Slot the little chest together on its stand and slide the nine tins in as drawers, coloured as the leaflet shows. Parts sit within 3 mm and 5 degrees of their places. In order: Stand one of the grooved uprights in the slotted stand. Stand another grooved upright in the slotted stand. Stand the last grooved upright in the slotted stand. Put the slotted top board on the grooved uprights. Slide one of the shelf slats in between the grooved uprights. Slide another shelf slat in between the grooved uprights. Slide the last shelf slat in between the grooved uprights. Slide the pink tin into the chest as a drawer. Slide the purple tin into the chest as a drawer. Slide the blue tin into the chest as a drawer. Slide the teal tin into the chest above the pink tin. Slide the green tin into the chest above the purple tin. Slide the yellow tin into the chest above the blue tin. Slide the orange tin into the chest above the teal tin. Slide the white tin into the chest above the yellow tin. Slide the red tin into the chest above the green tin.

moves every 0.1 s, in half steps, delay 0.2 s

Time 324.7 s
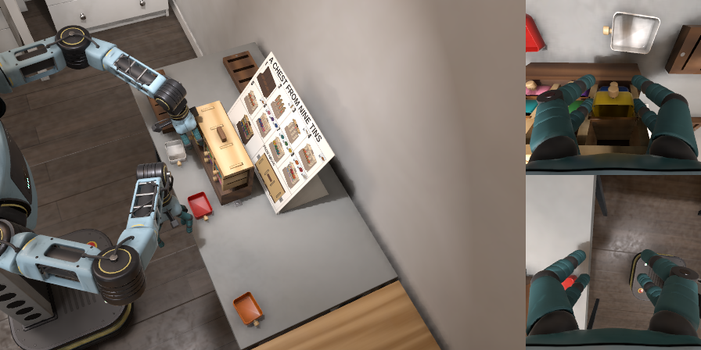C560 R462813380516595474415500447069t519458631i519542631m481542631r481458631e447735322 L469809460520598508458501591045t519531631i519470631m481466631r481534631e389751490

Lm500517499r500483499
Lm500514499r500486499
Lm500510500r500490500
Lm500507500r500493500
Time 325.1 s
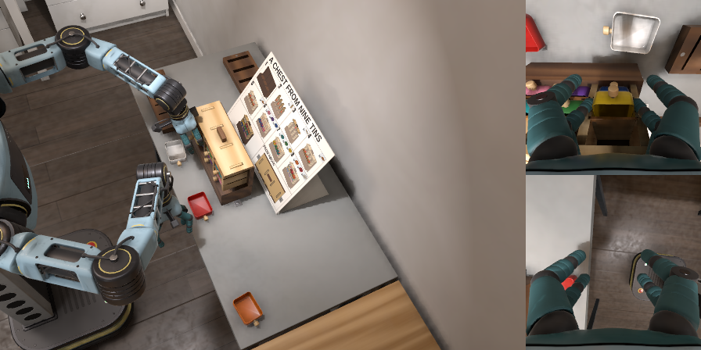C560 R462812380516595474415500447069t519458631i519542631m481542631r481458631e447735322 L469809460520598508458501591085t519552631i519450632m481465632r481534632e389751490

Lm500503501r500497501
Lm500500501r500500501
Lm500497500r500504500
Lm500494500r500507500
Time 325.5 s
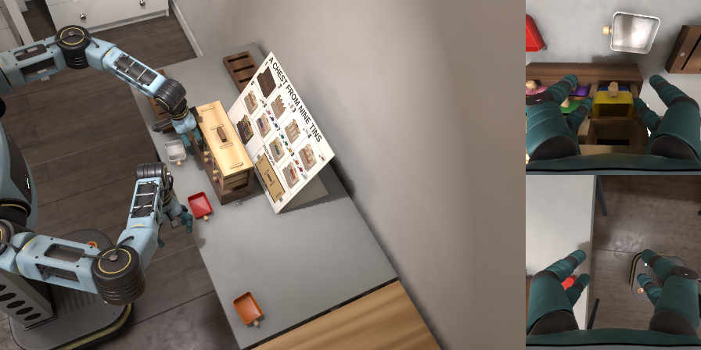C560 R462813380516595474415500447069t519458631i519542631m481542631r481458631e447735323 L469809460520598508458501591090t519553631i519447631m481464633r481535633e389751490

Lm500491499r500510499
Lm500487498r500513498
Lm500488498r500511498
Lr500508499
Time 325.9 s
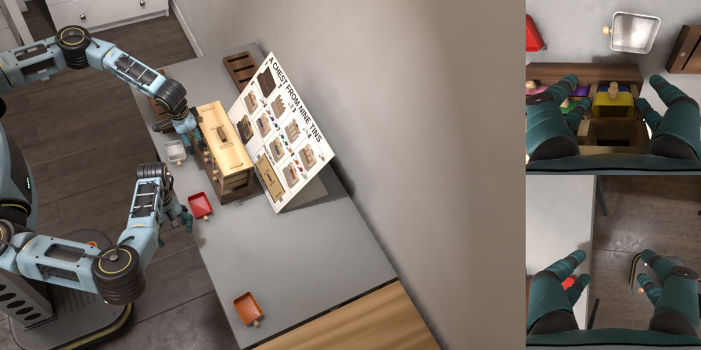C560 R462813380516595474415500447069t519458631i519542631m481542631r481458631e447735323 L469809460520598508458501591090t519553631i519447631m481458633r481543633e389751490

L492498497
L485498494
L473498489
L463498486e488494517
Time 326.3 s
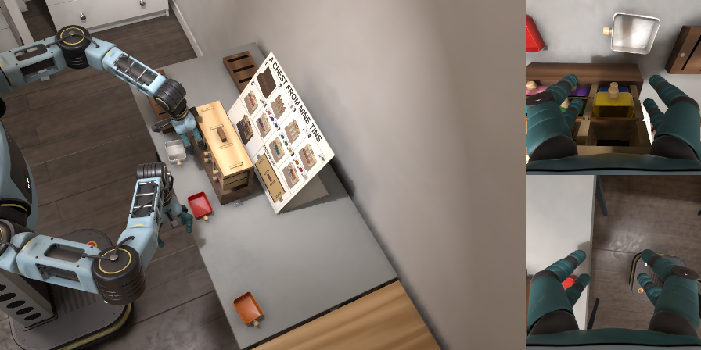C560 R462813380516595474415500447069t519458631i519542631m481542631r481458631e447735322 L469809460520598508458501591090t519553631i519447631m481448631r481552632e389751490

L465500486500500498500t500489500i500511500m500511500r500490500e488492517
L475502491502500496500
L486504496505500494500t500489500i500511500m500511500r500490500
L492506499505500490500t500489500i500511500m500511500r500490500
